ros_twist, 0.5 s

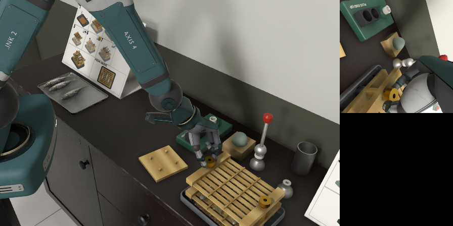R 545 -3 965, 15 -41 -90, 81 57 -13, 13, tips 15 27 124, 15 66 126, 6 43 73. Base. Camera 343 -625 1597, 12 79 -60, 99 -15 1

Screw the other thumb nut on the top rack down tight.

twist: {linear: {x: 0.002, y: -0.003, z: 0.001}, angular: {x: 0.55, y: 0.21, z: -0.88}}
gripper: {position: 0.000}
thumb: {thumb_x: 0.001, thumb_y: 0.014, thumb_z: -0.004}
index: {index_x: 0.002, index_y: -0.011, index_z: -0.004}
middle: {middle_x: 0.000, middle_y: 0.000, middle_z: -0.007}
cmd_vel: {linear: {x: 0.000, y: 0.000}, angular: {z: 0.000}}
